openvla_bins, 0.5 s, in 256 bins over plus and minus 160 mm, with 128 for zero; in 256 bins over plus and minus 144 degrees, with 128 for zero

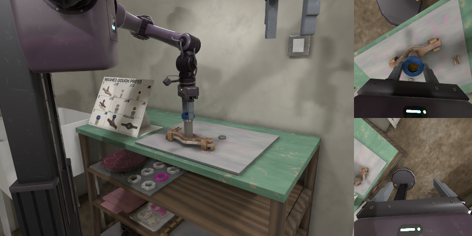R 202 -161 448, 4 96 27, 13 27 -95, 110. L 46 -14 1017, 4 96 27, -32 -24 91, 53. Camera 1253, -4 -96 -27

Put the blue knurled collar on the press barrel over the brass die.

128 128 128 128 128 128 255 127 129 128 130 176 142 101
